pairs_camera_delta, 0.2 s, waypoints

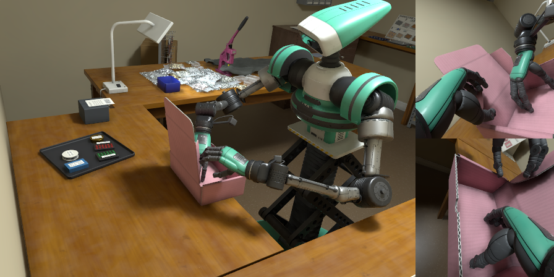R -19 117 1284, -9 89 44, -9 44 -90, 87, tips 14 -5 125, 21 97 126, 3 97 125, -13 99 122, -28 98 106. L 11 87 1124, -71 38 60, 52 85 8, 47, tips 15 -16 125, 22 -79 126, 4 -78 125, -13 -76 121, -27 -80 109. Base. Camera 1525, 8 -89 -46

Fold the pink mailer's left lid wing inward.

R: position x=-1 y=+11 z=+9 rotation rx=+0.5 ry=+0.2 rz=-0.7 grip=-1 thumb thumb_x=+1 thumb_y=+2 thumb_z=+0 index index_x=+0 index_y=+1 index_z=+0 middle middle_x=+1 middle_y=+1 middle_z=+1 ring ring_x=+0 ring_y=-1 ring_z=+0 little little_x=-1 little_y=+0 little_z=+0 | L: position x=-24 y=+1 z=+13 rotation rx=+0.1 ry=-0.5 rz=-0.8 thumb thumb_x=+0 thumb_y=+0 thumb_z=+0 index index_x=-1 index_y=+1 index_z=+0 middle middle_x=+0 middle_y=+0 middle_z=+0 ring ring_x=+1 ring_y=-3 ring_z=+0 little little_x=+0 little_y=+0 little_z=+0 | base forward=+0 left=+0 turn_left=+0.0
